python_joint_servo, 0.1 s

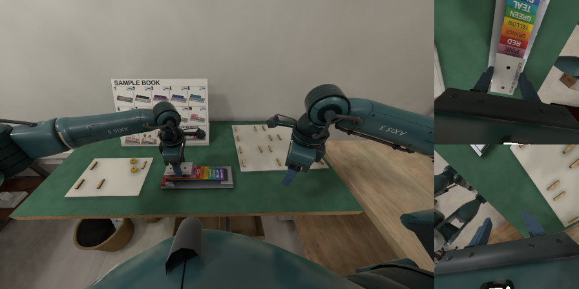R joints 74 68 -67 133 -88 100 11, 327 -253 1027, 0 0 -100, 80 -60 0, 66. L joints 86 25 -94 96 -94 85 153, 452 66 955, 0 0 -100, -99 14 0, 54. Torso joints 435. Base. Camera 111 -13 1368, 72 -11 -68, -16 -99 0
right.servo_j([1.298, 1.190, -1.170, 2.323, -1.542, 1.746, 0.184])
right.gripper.move(0.066)
left.servo_j([1.507, 0.441, -1.638, 1.680, -1.633, 1.482, 2.676])
left.gripper.move(0.054)
torso.move(0.435)
base.move(0.000, 0.000, 0.000)

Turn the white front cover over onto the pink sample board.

left.servo_j([1.505, 0.440, -1.640, 1.678, -1.636, 1.479, 2.676])
left.gripper.move(0.044)
